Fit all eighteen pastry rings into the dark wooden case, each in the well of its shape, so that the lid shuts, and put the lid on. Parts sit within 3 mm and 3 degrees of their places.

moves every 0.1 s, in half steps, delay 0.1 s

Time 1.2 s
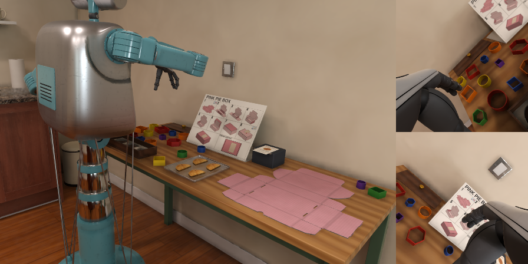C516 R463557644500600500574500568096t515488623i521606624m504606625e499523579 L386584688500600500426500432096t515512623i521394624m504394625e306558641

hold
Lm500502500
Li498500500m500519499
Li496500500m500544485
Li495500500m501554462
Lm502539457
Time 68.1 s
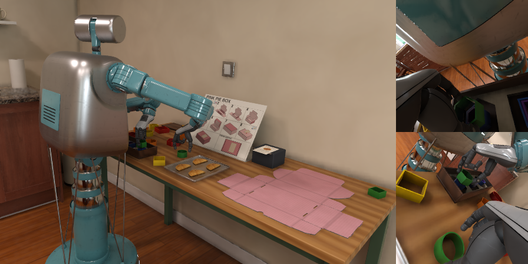C516 R487631627500600501409500543043t515507624i515587626m507543574e503563553 L435626631499600500525500597028t515484624i515426625m506455563e386591690

R500512500 L500510500
R500512500 L500512500
R500510500 L500512500
R500510500 L500510500
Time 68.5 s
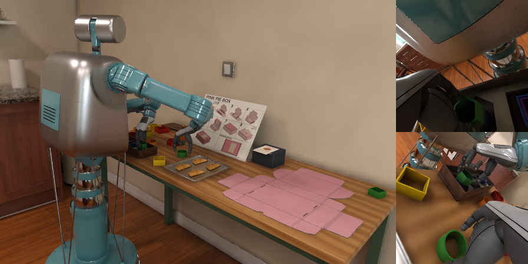C516 R487633627500600501409500542043t515506624i515587626m507543574e503564554 L435628631499600500525500597028t515484624i515426625m506455563e386592689

R500512500 L500510497
R500510500 L500512497
L500512497
L500510500
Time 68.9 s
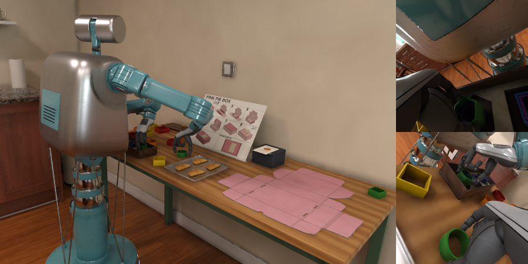C516 R487635627500600501409500542043t515506624i515587626m507543574e503565554 L435630631499600500525500597028t515484624i515426625m506455563e386593689

L500508500
L500510500
L500510500
L500510500
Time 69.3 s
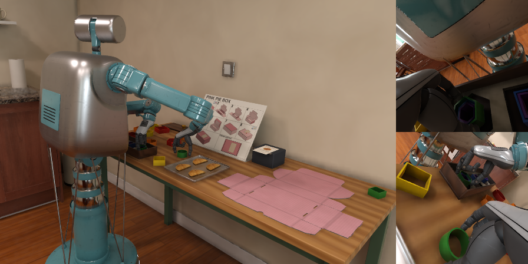C516 R487636627500600501409500542043t515506624i515587626m507543574e503565554 L435632630499600500525500597028t515484624i515426625m506455563e385593688

hold
hold
hold
Rt500504500i500498500 Lt500491499i501509499
Rt500510500i500492500 Lt500497500i500503500
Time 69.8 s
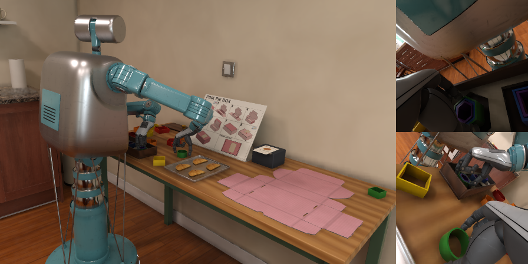C516 R487635627500600501409500542042t515507624i515587626m507543574e503565554 L435633631499600500525500597028t515484624i515426625m506455563e385594688

Rt500513500i500489500 Lt500501500i500499500
Rt500511500i500489500 Lt500501500i500499500
Rt500509500i500490500 Lt500502500i500498500
Rt500500499i500496499m500500499 Lt500502500i500498500
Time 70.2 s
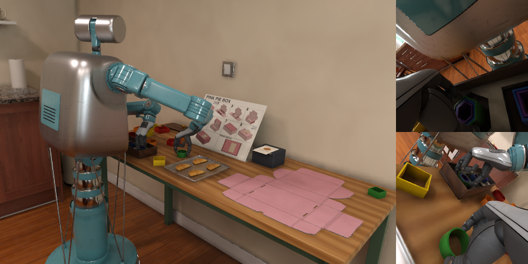C516 R487635627500600501409500542029t515517625i515578626m507543574e503565554 L435633631499600500525500597031t515486624i515424625m506455563e385594688

Rt501506499i501492499m500500497 Lt500506500i500493500m500501502
R500502500t501512498i501488498 Lt500504500m500501506
Ri501489498m500500497
Rt501515498i501486498m500500497 Lm500500506
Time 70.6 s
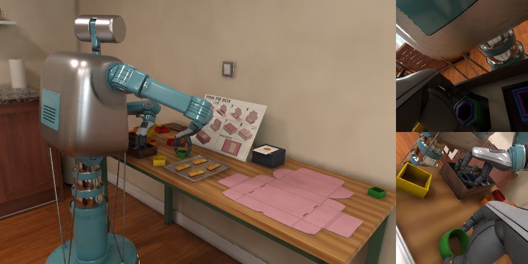C516 R487636627500600501409500542029t515516624i515576626m507543572e503565554 L435633631499600500525500597034t515488624i515420625m506456567e385594688

Rm500500497 Lt500504500i500496500m500500506
Rm500500497 Lt501504500i501495500m500500505
Rm500500497 Lt501501500
Li500495500
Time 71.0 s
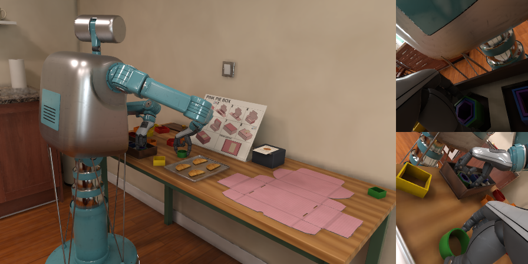C516 R487636627500600501409500542028t515516624i515576626m507543567e503565554 L435633631499600500525500597039t515491624i516418625m506456574e385593688

Rm500500497 L500496500t500499500
L500478500
L501460504i500499500
Rm500501498 L500448516500492500500i500502500
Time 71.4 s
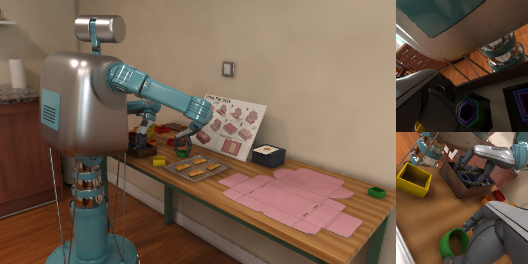C516 R487636627500600501409500542028t515516624i515576626m507543565e503565554 L435630631499600500525500597040t515490624i515414626m506456574e385593689

R500496500 L500452530500484500500
R500478500 L500472551500474500500
R497456500 L499490565500466500500
R490436504 L498500574500462500500
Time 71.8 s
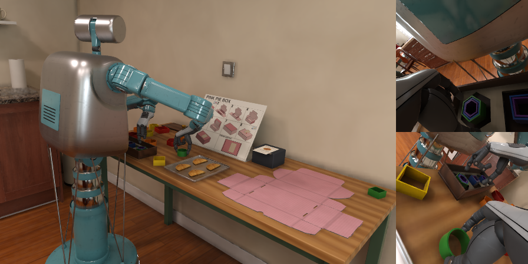C516 R487633627500600501409500542029t515516624i515576626m507544563e503564554 L435623639499600500511500599039t515490624i515416626m506456574e383591694

R475430511e508470501 L498502574500460500500
R446450524 L500502572500460500500
R419478535 L499502571500462500500
R405496541 L499502571500462500500
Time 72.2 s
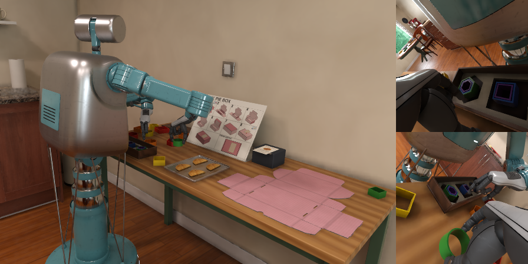C516 R478621631500600501409500543029t515516624i515576626m507544563e504559554 L435623654499600500482500598039t515490624i515416626m506456574e371591701

R404500542 L498502574500462500500
R403502541 L500502572500462500500
R403500541500500500500e495516566 L501502574501462499500
R403500541e491516572 L500500575503460500500
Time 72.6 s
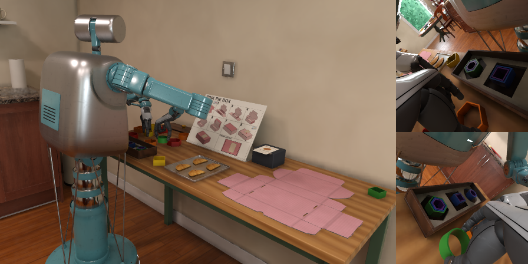C516 R458621640500600500409500542029t515516624i515576626m507544563e504564564 L435623669499600499456500590039t515490624i515416626m506456574e361590706

R404500542e487518576 L500500575500460500500
R404500542 L500500572500462500500
R404500542 L500500572500462500500
R401500542 L500500572501462499500
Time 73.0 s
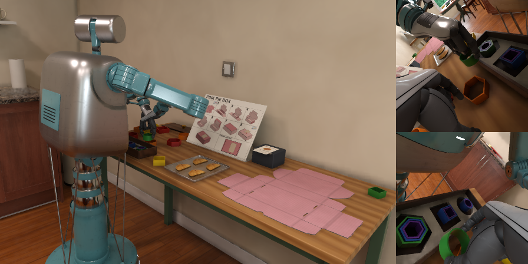C516 R438621649501600500409501542029t515516624i515576626m507544563e501567581 L435623685499600499432500574039t515490624i515416626m506456574e353588709

R401500542 L498502574501460499500
R403500541 L498502574500460500500
R407500540 L500502572500462500500
R417498536 L501502574503462500500
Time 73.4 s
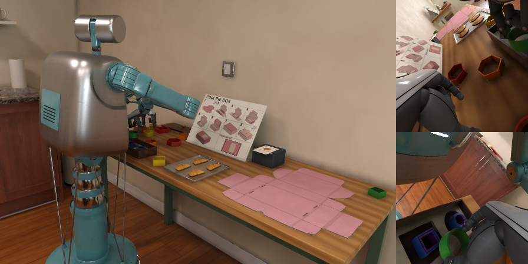C516 R415621659501600500409501542029t515516624i515576626m507544563e490573603 L435623702500600499412500548039t515490624i515416626m506456574e346586711

R427498530e454506557 L501500571503462500500
R439502525t500514498m500501500e460504546 L500500572500460500500
R452508521 L498502574500460500500
R469516514 L500502575501462499500
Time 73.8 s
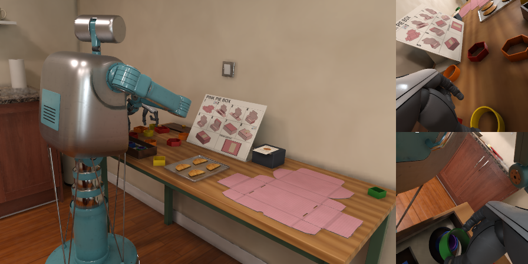C516 R403622664501600500409501542029t515516624i515576626m507545563e483574611 L435623716499600499403500525039t515490624i515416626m506456574e344585712

R483518507 L500502575501462499500
R494514502 L500500572501462499500
L500500572503462500500
R500500500 L501500574503460500500
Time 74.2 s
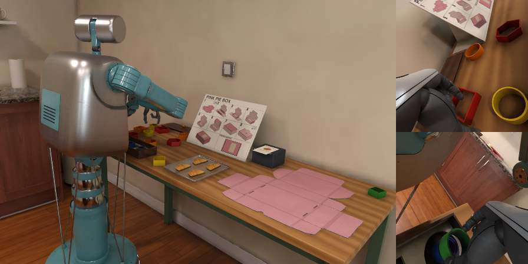C516 R400625666500600500409500542029t514516624i515576626m507545563e479576614 L435624731500600499400500497039t515490624i515416626m506456574e343584712

L500502572500460500500
L500512567500462500500
L499522559501468499500
L500526545501480499500
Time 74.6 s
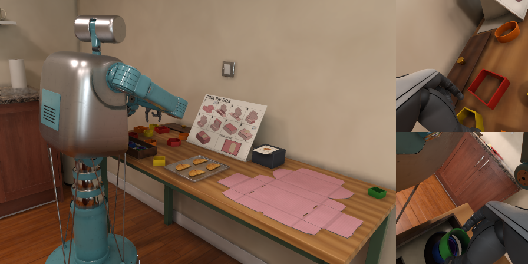C516 R399624666500600500409500542029t514516624i515576626m507545563e479576614 L436625746500600499405500470039t515490624i515416626m506456574e346584713

L499522533
L500512518
hold
hold
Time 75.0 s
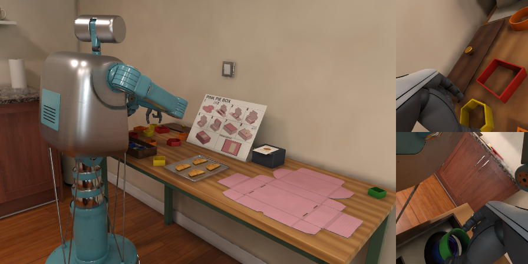C516 R399624666500600500409500542029t514516624i515576626m507545563e479576614 L436629752501600500407500464039t515490624i515416626m506456574e349584712

Lt500501500i500499500
R500502500 L499502499t500506500i500494500
R499504499 L496504498
R499508499 L496508498501500501500
R500510500 L497510500
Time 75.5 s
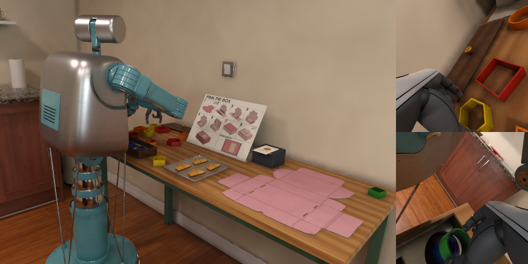C516 R399625666500600500409500542029t514516624i515576626m507545563e479577614 L435630752500600500407500464047t515495624i515411626m506456574e348585712

R500512500 L500512500
R500510500 L500510500
R500510500 L500510500
R500510500 L499510499
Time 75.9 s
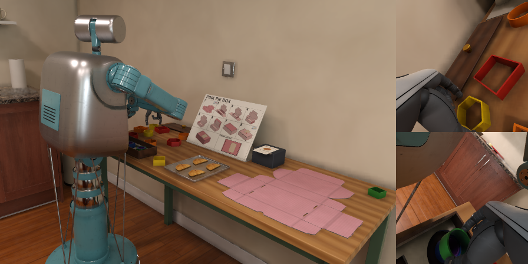C516 R399628666500600500409500542029t514516624i515576626m507545563e478578613 L435632752500600500407500464047t515496624i515410626m506456574e348585712

R501512499 L499510499
R501512499 L500510500
R501512499 L501510501
R500510500 L501510501
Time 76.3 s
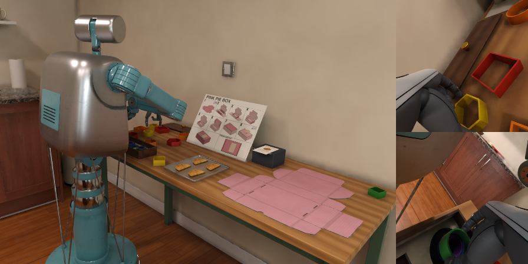C516 R400630665500600500409500542029t514516624i515576626m507545563e478579613 L435634752500600500407500464047t515496624i515410626m506456574e349586711

R500510500 L500508500
R500512500
R500512500
R500510500
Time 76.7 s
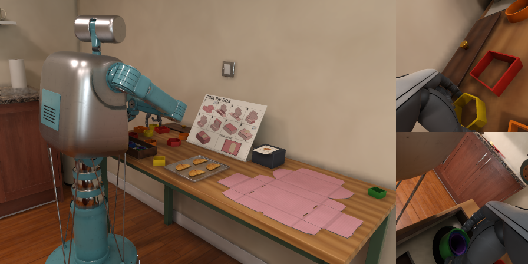C516 R400632665500600500409500542029t514516624i515576626m507545563e477580612 L435635752500600500407500464047t515496624i515410626m506456574e349586711

R500508500
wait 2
Lt500499500
Rt500507499i501494499 Lt500494500i500505500
Rt500499500i500501500 Lt500488500i500511500
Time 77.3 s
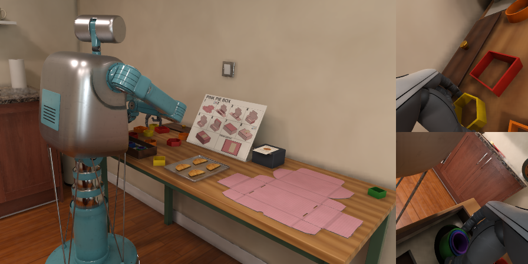C516 R400633665500600500409500542029t514516624i515576626m507545563e477580612 L435635752500600500407500464047t515495624i515410626m506456574e349586711

Lt500489500i500511500
Rt500498500i500501500 Lt500490500i500511500
Rt500498500i500502500 Lt500501500i500502500
Rt500497500i500503500 Lt501495499i501506499m500500499
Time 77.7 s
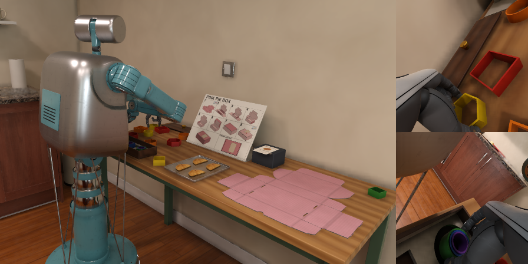C516 R400633665500600500409500542032t514514624i515578626m507545563e477580612 L435635752500600500407500464034t515487625i515419626m506456574e349586711

Rt500496500i500505500m500499505 Lt501489499i501511499m500500497
Rt501497500m500498507 Lt501487499i501512499
Ri500502500m500498508 Lt500485498i501514498m500500497
Rt501500500m500500506 Lm500500497
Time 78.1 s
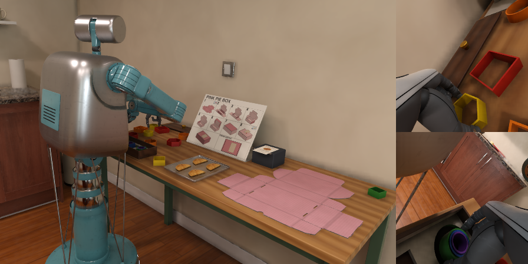C516 R400633665500600500409500542038t514510624i515583626m507543569e477580612 L435635752500600500407500464033t516486624i515420626m506456571e349586711

R499488499 L500486500m500500497
R499468499m500501502 L500466500m500500497
R512452495501504501500 L493442498
R531448486499510501500 L480428496500502500500m500500497
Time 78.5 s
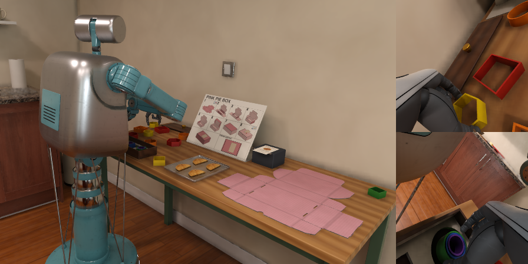C516 R400628665500600501410500543038t515511624i515583626m507544573e479578612 L434629752500600501407500464033t515486624i515421625m506456567e347584712

R561460475499518501500 L451440490
R586480464500528500500 L417470482m500500497
R602492458500532500500 L394494479499504501500
R603496457499534499500 L388500479
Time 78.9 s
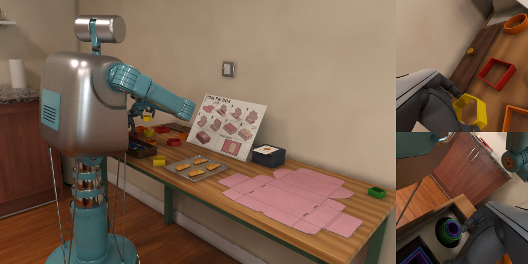C516 R417622658500600501419499559038t515511624i515583626m507544574e491575598 L419621749500600501406500466033t515486624i515421625m506456564e331581713

R605498458499534499500e554480398 L388502479497504500500m500499499e383452483
R603498457500534500500e546476395 L388502479e385434482
R603498457500534500500e536474393 L388502479500502500500
R602498455497534500500 L388502479500504500500
